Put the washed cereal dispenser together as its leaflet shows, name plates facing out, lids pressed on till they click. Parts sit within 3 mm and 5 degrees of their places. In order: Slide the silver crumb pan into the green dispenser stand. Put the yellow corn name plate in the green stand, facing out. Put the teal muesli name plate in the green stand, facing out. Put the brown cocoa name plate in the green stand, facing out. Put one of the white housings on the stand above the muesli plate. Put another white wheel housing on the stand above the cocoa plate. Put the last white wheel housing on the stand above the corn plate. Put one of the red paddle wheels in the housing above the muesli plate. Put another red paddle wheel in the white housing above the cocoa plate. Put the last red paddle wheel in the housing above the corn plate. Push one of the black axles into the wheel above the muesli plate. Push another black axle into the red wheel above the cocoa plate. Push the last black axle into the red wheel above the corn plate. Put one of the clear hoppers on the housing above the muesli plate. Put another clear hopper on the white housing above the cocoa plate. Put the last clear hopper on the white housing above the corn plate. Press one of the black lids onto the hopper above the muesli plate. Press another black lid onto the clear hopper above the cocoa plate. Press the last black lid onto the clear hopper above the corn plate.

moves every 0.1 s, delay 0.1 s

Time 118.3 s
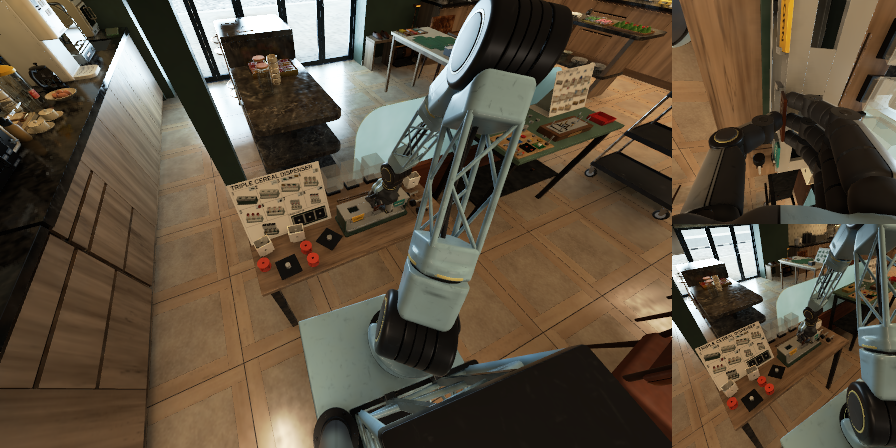C553 R553695424499597526458476588000t500488675i530510678m500510678r470509678e562527351

R499506500
R498505500
R497503500499500499500
R498502500496500501500
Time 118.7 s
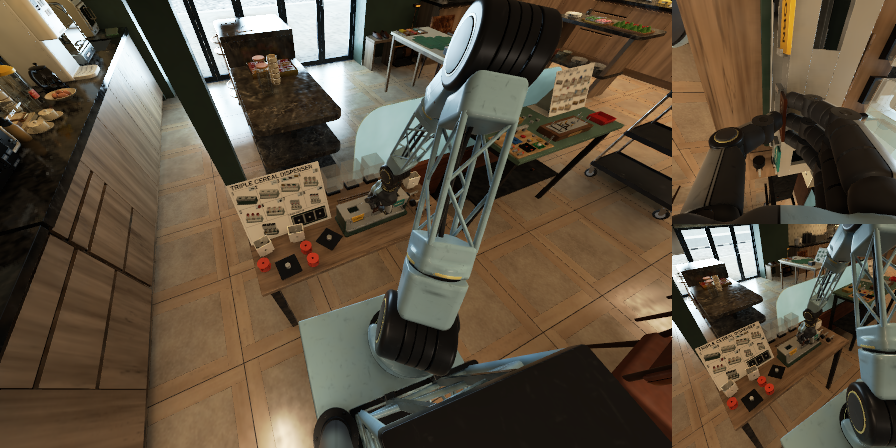C553 R552697423500597526458477588000t500488675i530510678m500510678r470509678e561528353

R501502502494500503500e539510500
R502502502494500505500
R502502502494500505500t500520491i500487494r500487494
R501502503494500503500
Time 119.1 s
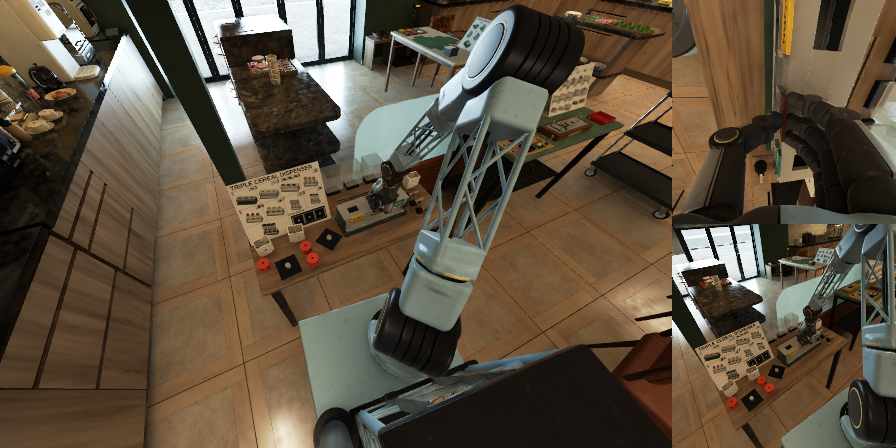C553 R552698424496598518459482589000t500488675i530510678m500510678r470509678e571531353

R501501503494500500500
R500501502
hold
hold
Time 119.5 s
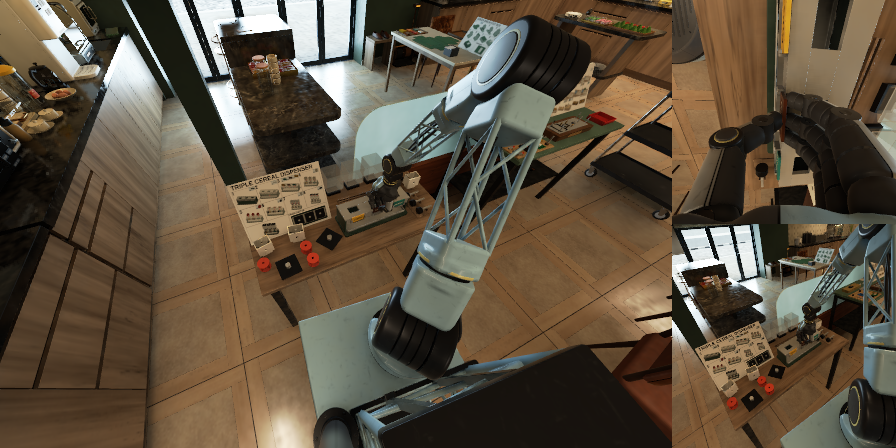C553 R553698425495599512459487590000t500487675i530510678m500510678r470509678e578534354

Rt500510496i500493498m500494498r500493498
Rt500499500i500499500m500499500r500499500
Ri500501500m500501500r500501500
hold
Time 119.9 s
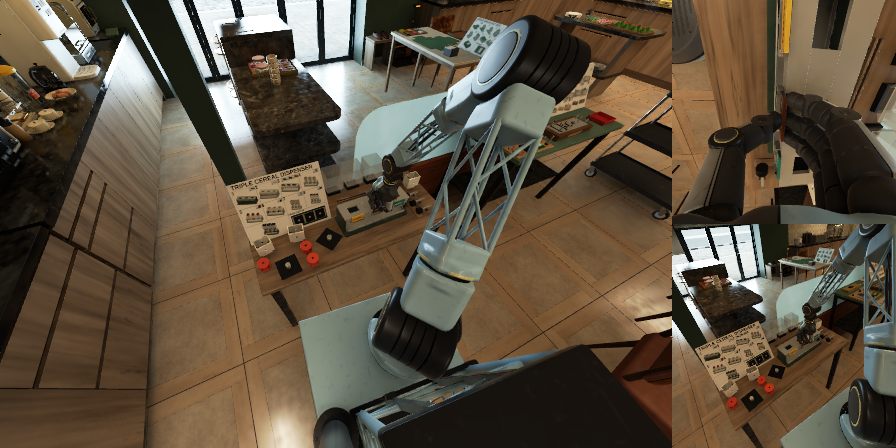C553 R553698425495599512459487590002t500486675i530510678m500510678r470509678e578534354

Rt500500499i500502500m500501500r500502500
Ri500502500m500502500r500502500
Rt500496500i500506500m500506500r500506500
Rt500493500i500509500m500509500r500510500
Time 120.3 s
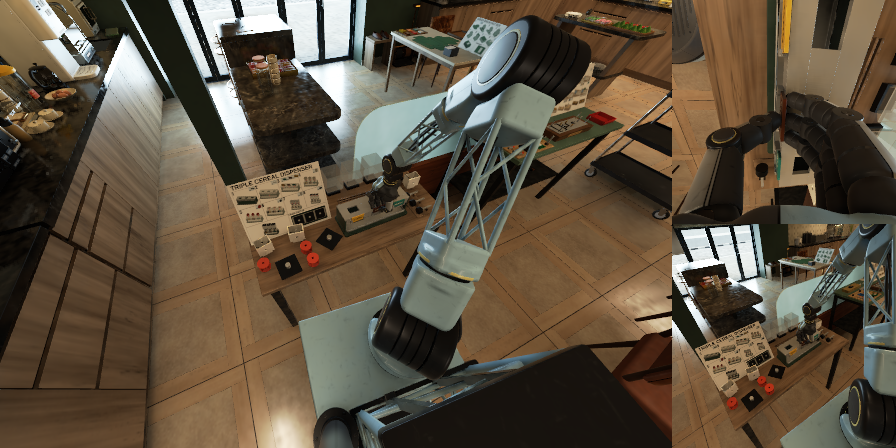C553 R553698425495599512459487590004t500484675i530512678m500511678r470511678e578535354

Ri500509500m500509500r500510500
Rt500497500i500507500m500507500r500509500
R500495499i500501500m500502500r500501500
R500486499t500501501i500498501m500499501
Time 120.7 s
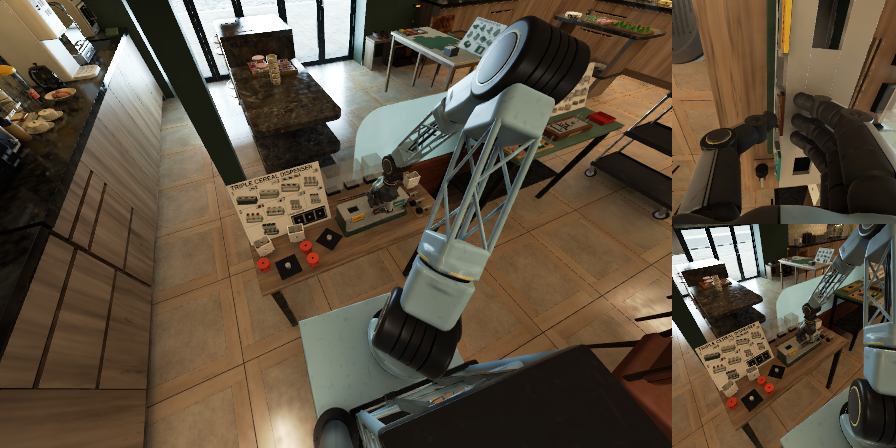C553 R553699425495599512459487590019t500479675i530521678m500521678r470522678e578535354

R500482500r500497501
R500484500i500498500m500498500
R500491501499500500500r500499500
R500496500
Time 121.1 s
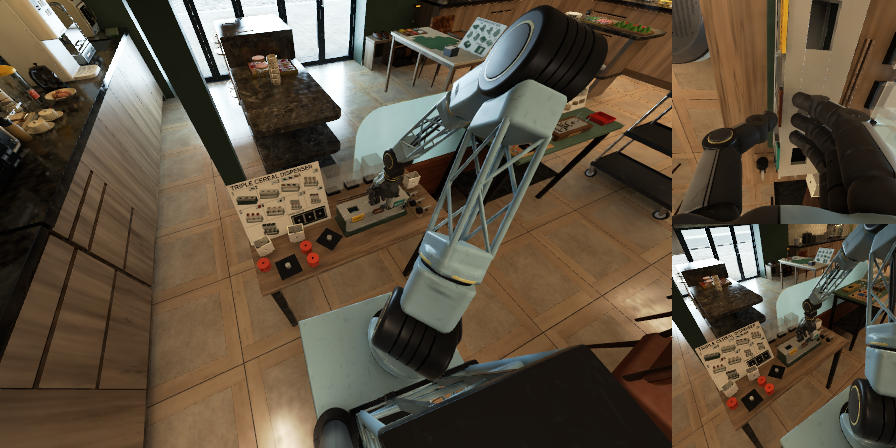C553 R553692425495599512459487590017t500479676i530519678m500519678r470519678e578531350

hold
hold
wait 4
R499500502t500496500i500504500m500503500r500503500
R498500505499500499500t500493500i500507500m500506500r500507500
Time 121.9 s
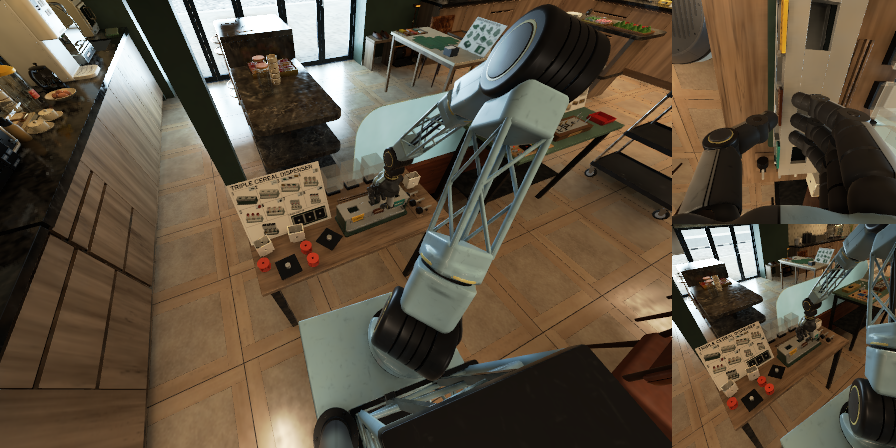C553 R553692425495599511459488590016t500479676i530518678m500519678r470519678e578531350

R497500506498500499500t500490500i500510500m500510500r500510500
R497500506498500499500t500489499i500511500m500511500r500511500
R497500506498500499500t500488499i500512500m500512500r500511500
R497500506t500488500i500512500m500512500r500512500
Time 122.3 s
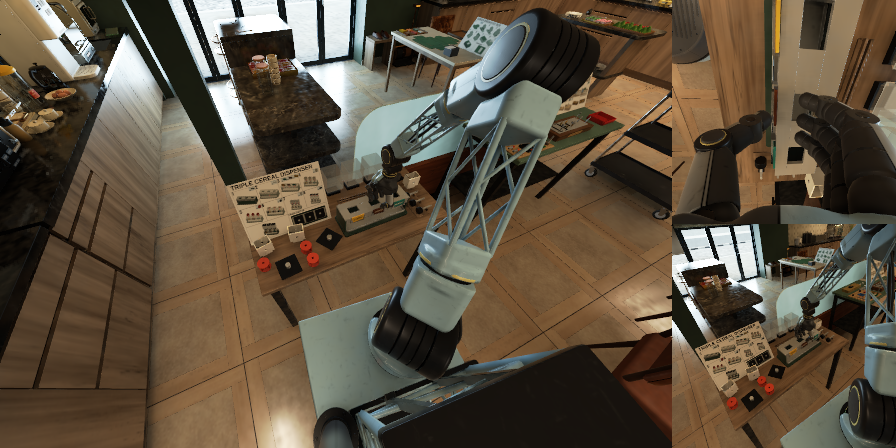C553 R551692427496600509459491591037t500469676i530529678m500529678r470529678e577532352

R497500507498501500500t500487500i500512500m500512500r500512500
R498500506498501499500t500487500i500511500m500512500r500512500
R497501506498500499500t500487500i500511500m500511500r500512500
R496500506t500488500i500512500m500511500r500512500
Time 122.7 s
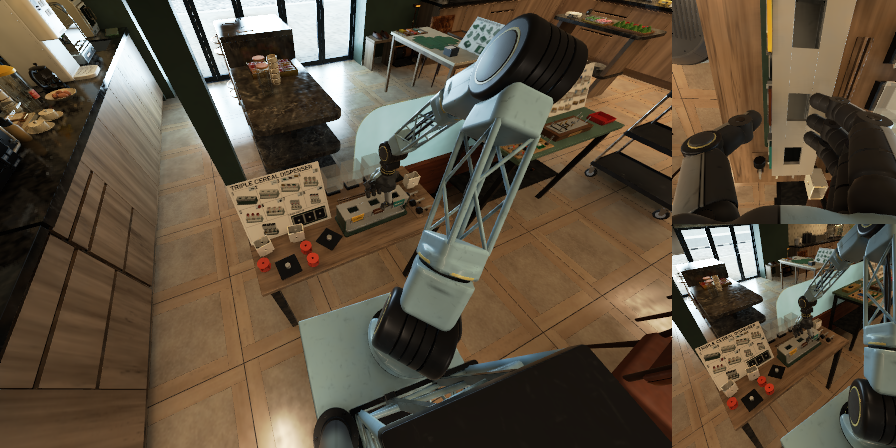C553 R550692430497600506460494591065t500455676i530543678m500544678r470544678e576534354

R497500506499500499500t500488500i500512500m500512500r500512500
R498500506498500499500t500488500i500512500m500512500r500511500
R497500506t500487500i500512500m500512500r500511500
R498500506498500500500t500487500i500512500m500512500r500511500
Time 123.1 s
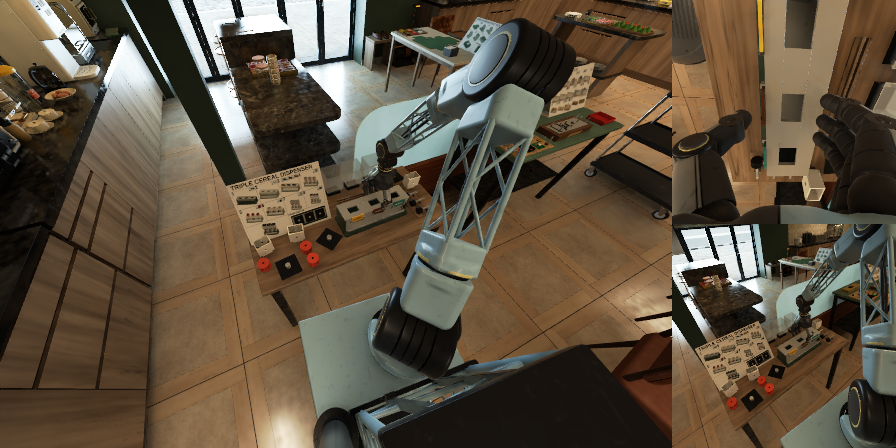C553 R549692432498600503459496591093t500442676i530558678m500558678r470558678e576536357

R497500506498500499500t500487500i500511500m500511500r500512500
R497501506t500488500i500510500m500511500r500511500
R497501506499500499500i500507500m500507500
R498500505498501500500
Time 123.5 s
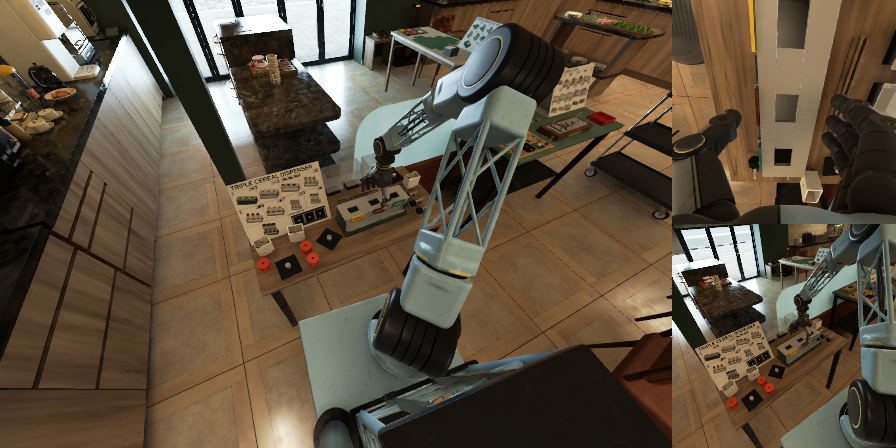C553 R548692434499600501459499591121t500427676i530571678m500571678r470571678e575538359

hold
R499501501500500500500
R500507500
R500515500
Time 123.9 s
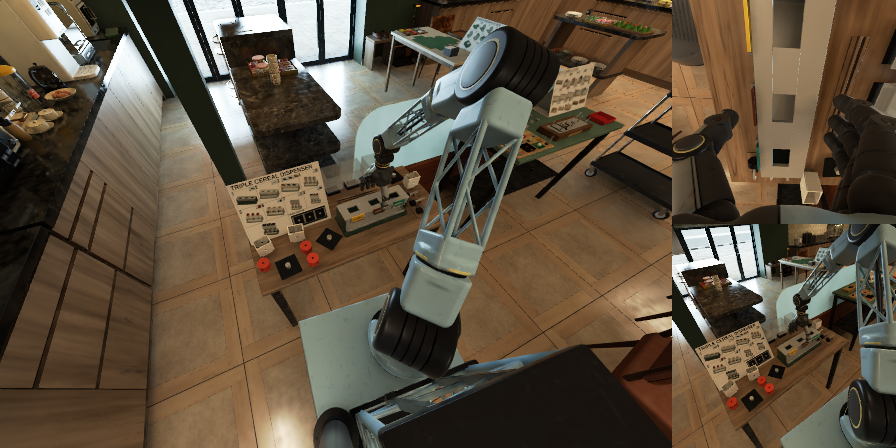C553 R547692436499600500460500592125t500425676i530573678m500573678r470573678e574539361

R500520500
R500520500e502512510
R500515500e502510508
R500511500e501507506
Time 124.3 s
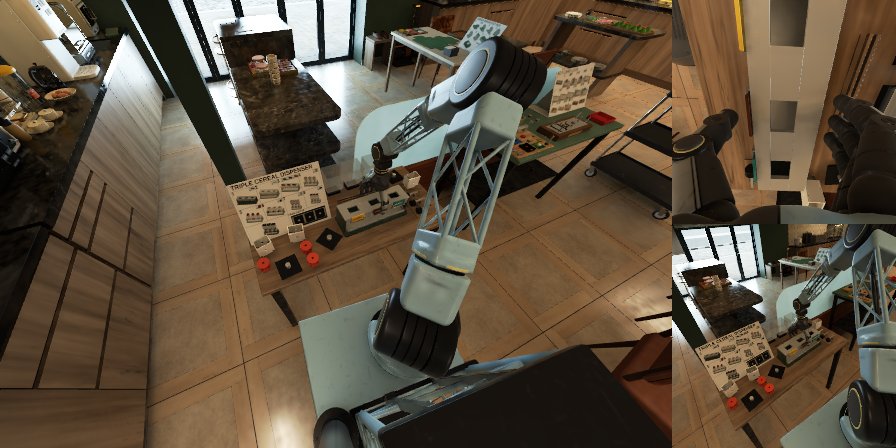C553 R548700436499600500460500592126t500424676i530573678m500573678r470573678e574543364

R500505500
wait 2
R500500500t500504500i500497500m500498500r500497500
Rt500506500i500496500m500496500r500496500
Ri500496500r500496500
